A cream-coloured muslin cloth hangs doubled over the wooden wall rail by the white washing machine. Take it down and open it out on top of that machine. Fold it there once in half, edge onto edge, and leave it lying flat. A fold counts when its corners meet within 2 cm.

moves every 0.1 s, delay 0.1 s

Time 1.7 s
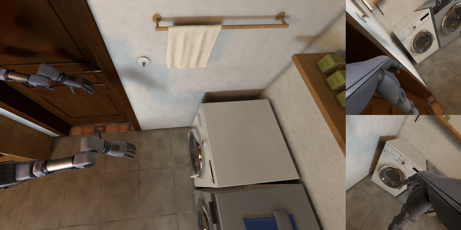C566 R439729297500600500600500509096t515488623i526605624m505606625r484606622l460602603e341673259 L357729393500600500400500490096t515512623i526395624m505394625r484394622l460398603e253669387

hold
R503497496499503499500t500503501i500497501m500496500r500496500l501497501 L498501492498500500500t500497501i500503501m500504500r500504500l501503501
R509493490498508498500t500507501i499493501m500493500r501493500l501495503 L495502480495500499500t500493501i499507501m500507500r501507500l501505503
R516487482497515497500t500510501i499490501m500490500r501491500l501493503 L492502466492500498500t500490501i499510501m500510500r501510500l501507503
R522481475497520495500t500511500i499490500m500490500r501490500l501494503 L491501456489500498500t500489500i499510500m500510500r501510500l501506503
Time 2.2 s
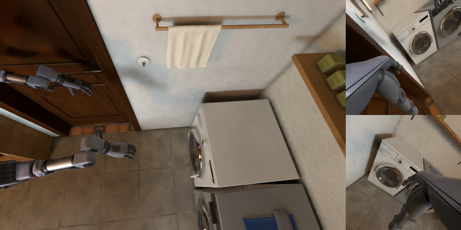C566 R441728295502600498600498502092t515493624i525599626m505601625r484601622l461598605e341672259 L356730388501600496400500490092t515507624i525401626m505399625r484399622l461402605e252670385

R525476469496524492500t500510500i499491500m500489500r501490500l501495502 L491498450487500497500t500490500i499509500m500511500r501510500l501505502
R526473466496525489500t500510500i499490500m500489500r501489500l501494502 L491496450487499496500t500490500i499510500m500511500r501510500l501506502
R524471466496526487500t500510500i499490500m500489500r501489500l502492502 L493492455488499496500t500490500i499510500m500511500r501511500l502508502
R522470465497525486500t500511500i499490500m500490500r501489500l502491501 L496490460489499496500t500489500i499510500m500511500r501511500l502509501
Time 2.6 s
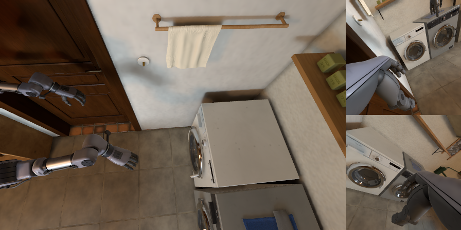C566 R451718282512599492594486470065t515506624i524586626m505587625r486587622l463590608e345670260 L352729368505598479401503489065t515494624i524414626m505413625r486413622l463410608e246673369

R521468465497524484500t500511500i499490500m500490500r501490500l502490501 L499487465489499495500t500489500i499510500m500511500r501511500l502509501
R519467463497523483500t500510500i499490500m500489500r501490500l502491500 L500485468491500495500t500490500i499510500m500511500r501510500l502509500
R516467464496522482500t500509500i499494500m500490500r500495500l502491500 L502484473492500495500t500491500i499506500m500505500r500505500l502510500
R514466464496521480500t500504500i499494500m500495500r500495500l502491500 L504483476493500495500t500496500i499506500m500505500r500505500l502510500
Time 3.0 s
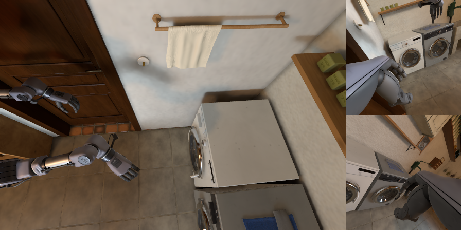C566 R460705267529594481574466442039t515519624i523574626m505573625r487574622l466577609e348667260 L352723353512593466401508488039t515481624i523426626m505427625r487426622l466422609e242674355

R512466465496518479500t500503500i500496500m500497500r500496500l501495500 L506482480494500494500t500497500i500504500m500504500r500504500l501504500
R510466465495517477500t500499500m500499500l501496500 L508481483495501494500t500501500m500501500l501503500
R507466466494515477500t500507499i500495499m500497500r500498500 L511481486496501494500t500492498i500505498m500502499r500502500
R504465469494513476500t500501500i500499500m500499500l500499500 L513480489498502493500t500499500i500501500m500501500
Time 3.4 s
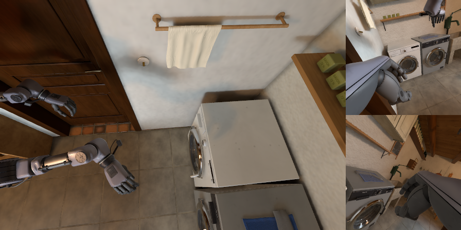C566 R465690251549580466543444429031t515523624i522569626m505569625r487569622l467570609e350666261 L355715345519589459402515487031t515477624i522431626m505430625r487431622l467430609e242675346

R502464470493511474500t500502500i500499500m500499500 L514480491499502492500t500498500i500501500
R499466472491508474500i500502500m500501500 L515480493500503492500t500494499i500503500m500502500
R498465476490505473500i500501500 L518478496501504492500t500500501i500499500m500500501
R497465480489502474500 L520477497502505492500t500502500m500499500
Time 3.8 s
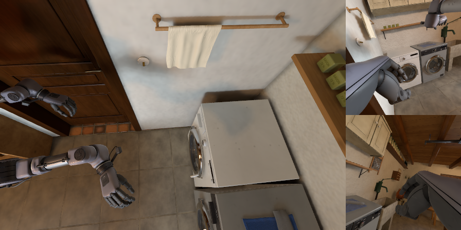C566 R466675239568555451510427433028t515525624i522568625m505568625r487569622l467569609e349666261 L361707341527586457404525490023t515471624i522434625m505433625r487431622l467430609e245676341

R496465486487498474500 L521476499503505491500m500499500
R495466491486495476500 L522476501504506491500
R495468498486491478500 L523474502506506490500
R497469505485487480500 L525472503507506489500
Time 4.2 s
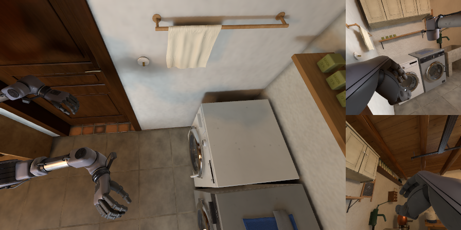C566 R465659233583519447485417447028t515525624i522568626m505569625r487569622l467569609e347668260 L370697341534585459407537500028t515475624i522432625m505432625r487431622l467430609e253680343

R498472512484483483500 L526471503507506489500
R499475517484480487500 L527470504508507489500
R502478522484478492500 L528468504509507489500
R506481524484477496500 L528466504509507488500
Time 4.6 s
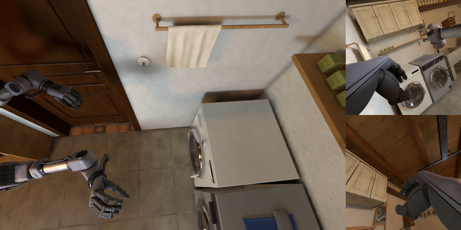C566 R465646240595490469478411461028t515525624i522568626m505569625r487569622l467569609e344671258 L381685343544583465415551513028t515475624i522432625m505432625r487431622l467430609e263684348

R510482525484477501500 L528463503509507487500
R514480524484477506500 L529459502509507486500
R518475518486481511500 L529457498508506486500
R521470512487484515500 L528455495508506486500
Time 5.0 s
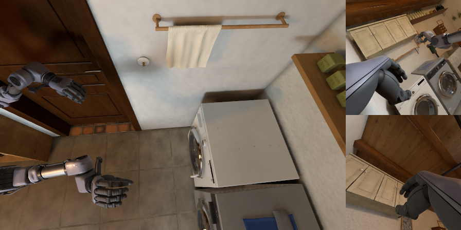C566 R470638251600492502492403476028t515525624i522568626m505569625r487569622l467569609e344672254 L393669344556577470428563528028t515475624i522432625m505432625r487431622l467430609e278687355

R522463507489487517500 L526454492506505485500
R519459505490489518500 L524454489505505485500
R515456503493492519500 L522454487505505485500
R511456502496495521500 L521453485505506486500
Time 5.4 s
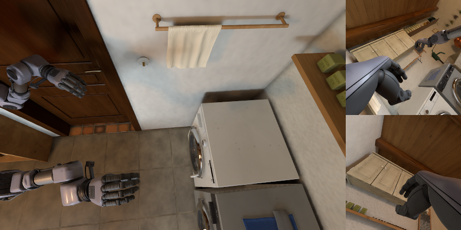C566 R478624255597517519519402492028t515525624i522568626m505569625r487569622l467569609e350669250 L404649340569567472445573539028t515475624i522432625m505432625r487431622l467430609e296687352

R506461501500498522500 L520453486505505486500
R502467501505501522500 L519452487505505486500
R500475501510506522500 L518453488506505486500
R499481501514511520500 L517455490507504487500
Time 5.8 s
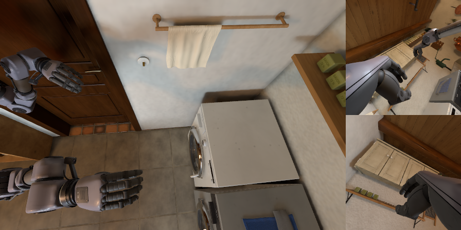C566 R480610255587545522548413489028t515525624i522568626m505569625r487569622l467569609e361659251 L413629334579554470463579548028t515475624i522432625m505432625r487431622l467430609e315683346

R496485500516515517500 L515458491508503488500
R495487499517517513500 L513461492507503489500
R494485498518519509500 L513462493507502490500
R494484497518521504500 L512464494507502490500
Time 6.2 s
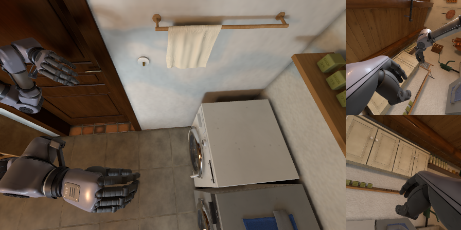C566 R478604254579559517560431459028t515525624i522568626m505569625r487569622l467569609e366650259 L419612330586543472479579558028t515475624i522432625m505432625r487431622l467430609e331676343

R492481496516523500500 L511465494507502491500
R491477496515524496500 L510465494508502491500
R490472496513523490500 L510464493507501491500
R489470496510522486500 L510466493507501491500
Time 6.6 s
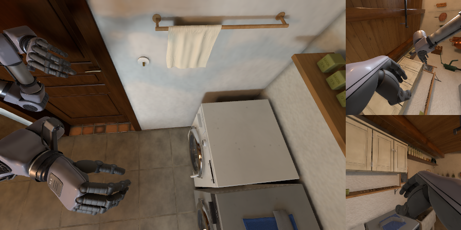C566 R475595252584554504540444428028t515525624i522568626m505569625r487569622l467569609e367643266 L424597328590535474491574567028t515475624i522432625m505432625r487431622l467430609e343667341

R487467497507520483500 L509466492507502492500
R487463499505518480500 L509467491507502492500
R487461502501515477500 L508467490507502493500
R487461506498513475500 L508468490507502493500
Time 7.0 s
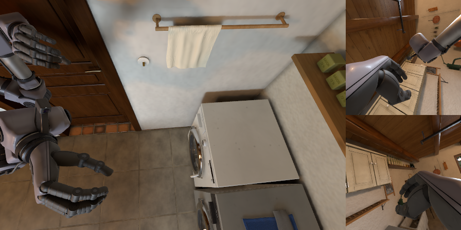C566 R470580251593532483503445416028t515525624i522568626m505569625r487569622l467569609e368638270 L428583324593527475501568574028t515475624i522432625m505432625r487431622l467430609e353657339

R487461512495509473500 L507467489507502493500
R488462517493506473500 L506467488507502493500
R490466522490502474500 L505467486507502493500
R492468529487499474500 L505466485507502492500
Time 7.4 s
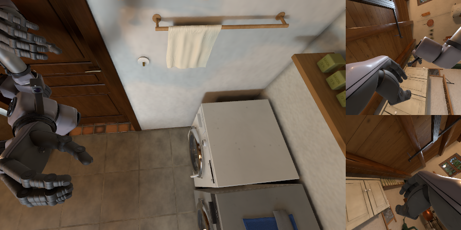C566 R464563256595494470472444422028t515525624i522568626m505569625r487569622l467569609e369636270 L431569319595520474509559580028t515475624i522432625m505432625r487431622l467430609e361646337

R495475534484495476500 L503467485507502493500
R498480540482492478500 L502465484507502493500
R502489538483490483500 L500469484507502493500
R504495534485490488500 L500475486506502494500
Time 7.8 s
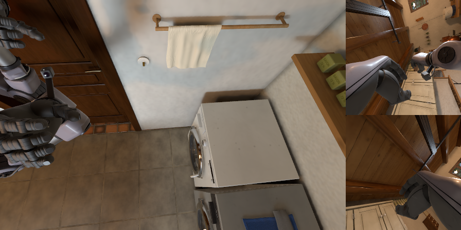C566 R462552271589459482458439433028t515525624i522568626m505569625r487569622l467569609e371634268 L432554313595513473517549585028t515475624i522432625m505431625r487431622l467430609e367634333

R503499523490493493500 L499484491
R502500511495496497500 L500492496501501498500
L500499499
L500501500500500500500
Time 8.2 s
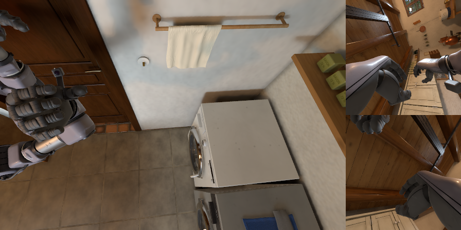C566 R463551279586450495458434437028t515525624i522568626m505569625r487569622l467569609e372633266 L432548309596509472521544587028t515475624i522432625m505432625r487431622l467430609e369627331

hold
hold
R500502500 L500501500
R500504500e500503499 L500503500e500503501
R500507500e500507500 L500507500e500507501
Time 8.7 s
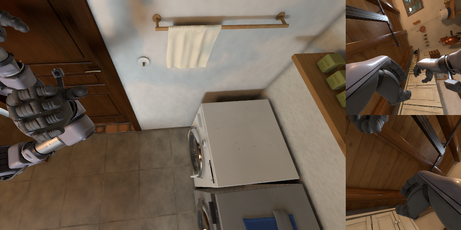C566 R463551279586450495458434437028t515525624i522568626m505569625r487569622l467569609e372634266 L432549310596510472521545587028t515475624i522432625m505432625r487431622l467430609e369627331

R500510500e501510500 L500511500e500510501
R500513500e501513500 L500513500e500513501
R500516500e500517500 L500516500e500516501
R500520500e500520499 L500520500e500520501
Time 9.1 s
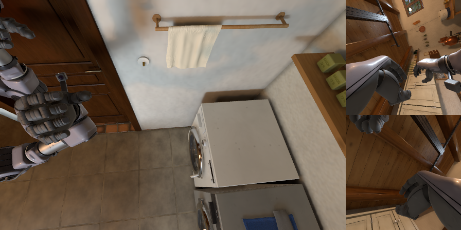C566 R463555279586450495458434437028t515525624i522568626m505569625r487569622l467569609e372638266 L432553310596510472521545587028t515475624i522432625m505432625r487431622l467430609e369631331

R500523500e500522499 L500523500e500523500
R500526500e499525499 L500526500e499526500
R500528500e499526499 L500528500e498527499
R500527500e499525499 L500526500e499526500
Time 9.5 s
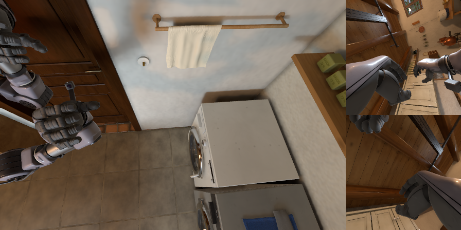C566 R463564279586450495458434437028t515525624i522568626m505569625r487569622l467569609e372647266 L432562310596510472521545587028t515475624i522432625m505431625r487431622l467430609e368640331

R500523500e500522499 L500523500e500522500
R500520500e500521499 L500521500e500521501
R500522500e500522499 L500523500e500522500
R500522500e500522499 L500522500e500521500
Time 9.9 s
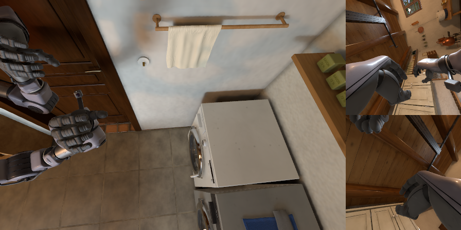C566 R463575279586450495458434437028t515525624i522568626m505569625r487569622l467569609e372657265 L432572310596510472521545587028t515475624i522432625m505432625r487431622l467430609e368651331

R500520500e500521500 L500520500e501520501
R500522500e500522500 L500522500e501522501
R500523500e500523500 L500523500e500522500
R500522500e500522499 L500522500e500521500
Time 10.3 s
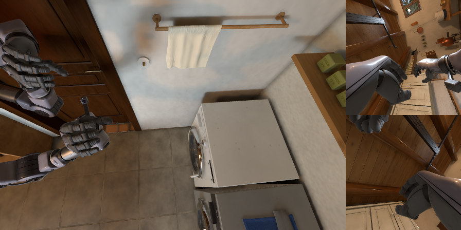C566 R463584279586450495458434437028t515525624i522568626m505569625r487569622l467569609e372666266 L432581310596510472521545587028t515475624i522432625m505432625r487431622l467430609e368660331

R500522500e500522499 L500522500e500522500
R500522500e500522499 L500522500e500522500
R500521500e500521499 L500521500e500521500
R500520500e500520499 L500520500e500520500
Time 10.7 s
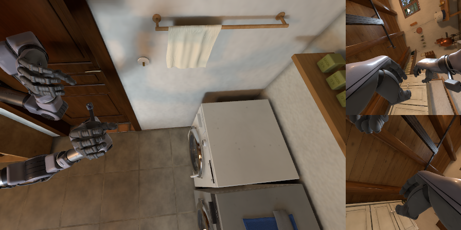C566 R463593279586450495458434437028t515525624i522568626m505569625r487569622l467569609e372675265 L432591310596510472521545587028t515475624i522432625m505432625r487431622l467430609e368669331

R500521500e500521499 L500521500e500521500
R500521500e500521500 L500521500e500521500
R500521500e500522500 L500521500e500521500
R500520500e501521500 L500520500e501520501
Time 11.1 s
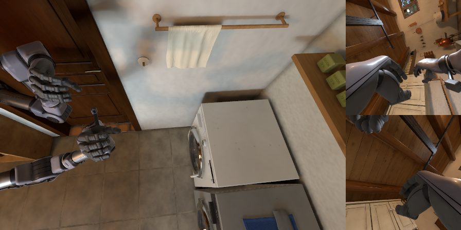C566 R463602279586450495458434437028t515525624i522568626m505569625r487569622l467569609e372684265 L432599310596510472521545587028t515475624i522432625m505432625r487431622l467430609e368678331

R500522500e500523500 L500523500e500522501
R500524500e500523499 L500524500e500524500
R500523500e500523499 L500522500e500522500
R500523500e500523499 L500523500e500523500
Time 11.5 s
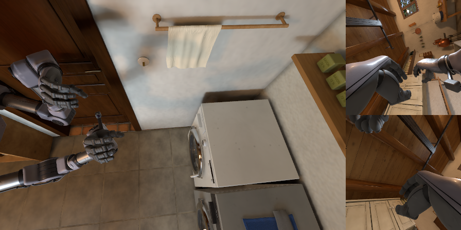C566 R463611279586450495458434437028t515525624i522568626m505569625r487569622l467569609e372693265 L432608310596510472521545587028t515475624i522432625m505432625r487431622l467430609e368687331

R500521500e500521500 L500521500e500521500
R500521500e500521500 L500521500e500521500
R500521500e500521500 L500521500e500520500
R500522500e500522500 L500522500e500522500
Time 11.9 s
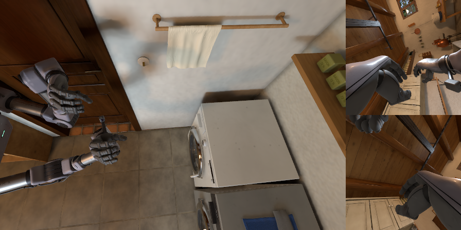C566 R463620279586450495458434437028t515525624i522568626m505569625r487569622l467569609e372702265 L432617310596510472521545587028t515475624i522432625m505432625r487431622l467430609e368696331

R500522500e500522500 L500522500e500521500
R500522500e500522500 L500521500e500521500
R500521500e500521500 L500521500e500521500
R500519500e501520500 L500520500e500520500
